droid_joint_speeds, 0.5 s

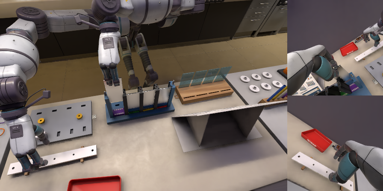R joints -12 111 42 71 101 -49 7, 821 -722 101, 3 0 -100, 98 -18 3, 59, tips 22 19 153, 30 98 155, 5 98 154. L joints 152 -12 -88 68 77 -82 72, 723 -402 269, 6 -1 -100, -98 20 -6, 0, tips 22 -47 153, 30 -67 154, 6 -67 154. Torso joints 285. Camera 1135 -459 669, -57 27 -78, 41 91 2

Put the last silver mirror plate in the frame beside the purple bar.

[0.00, 0.00, 0.00, 0.00, 0.00, 0.00, 0.00, 0.50, 0.000, 0.000, 0.000, 0.000, 0.000, 0.000, 0.000, 0.000, 0.000, -0.08, 0.01, -0.07, 0.09, -0.07, 0.06, 0.10, 1.00, 0.000, 0.000, 0.000, 0.000, 0.000, 0.000, 0.000, 0.000, 0.000, 0.000]
